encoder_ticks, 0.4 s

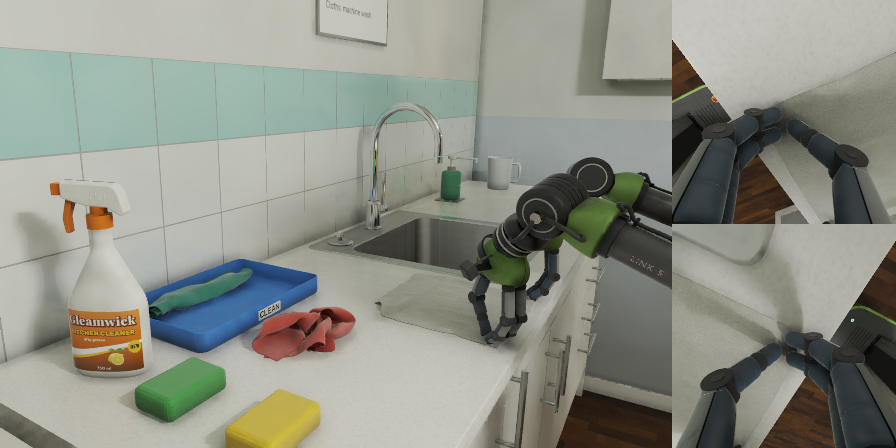R joints -13 5 105 11 -67 161, 555 -97 18, 8 0 -100, -86 -50 -7, 3, tips 0 -11 146, 12 10 147, -12 9 146. L joints -9 5 105 14 -67 158, 558 118 18, 8 -1 -100, 86 -50 8, 4, tips 0 11 145, 12 -11 147, -12 -9 147. Torso joints 694. Base. Camera 339 912 381, 53 -82 -24, -84 -55 1
1905,2106,3238,2178,1283,3882,3,0,-11,146,12,10,147,-12,9,146,1942,2102,3241,2208,1281,3848,4,0,11,145,12,-11,147,-12,-9,147,694,0,0,2048

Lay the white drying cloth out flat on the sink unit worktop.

1906,2098,3241,2177,1284,3879,10,0,-11,146,12,12,147,-12,20,149,1937,2090,3244,2206,1285,3852,14,0,11,145,12,-16,149,-12,-22,151,694,0,0,2048
